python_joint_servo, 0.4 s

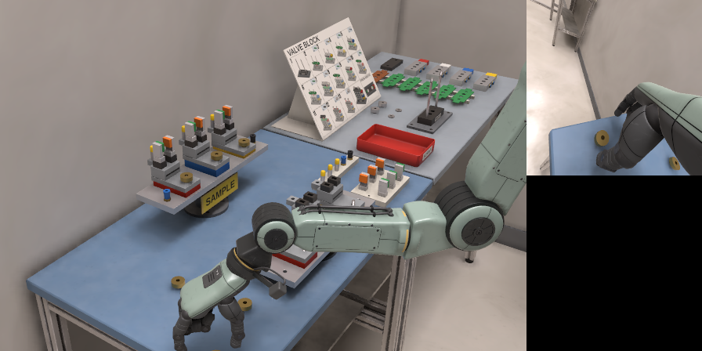R joints -25 15 80 4 -59 -6, 618 286 904, 0 0 -100, 86 51 0, 52, tips 19 7 149, 19 105 150, 8 52 89, -13 49 80. Torso joints 805. Base. Camera 228 1074 1763, 29 -82 -50, -94 -34 0
arm.servo_j([-0.439, 0.270, 1.397, 0.062, -1.026, -0.109])
arm.gripper.move(0.052)
arm.move_thumb(0.019, 0.007, 0.149)
arm.move_index(0.019, 0.105, 0.150)
arm.move_middle(0.008, 0.052, 0.089)
arm.move_ring(-0.013, 0.049, 0.080)
torso.move(0.805)
base.move(0.000, 0.000, 0.000)

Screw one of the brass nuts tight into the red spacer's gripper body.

arm.servo_j([-0.442, 0.250, 1.404, 0.061, -1.010, -0.105])
arm.gripper.move(0.040)
arm.move_thumb(0.019, 0.017, 0.149)
arm.move_index(0.019, 0.095, 0.150)
arm.move_ring(-0.013, 0.048, 0.079)
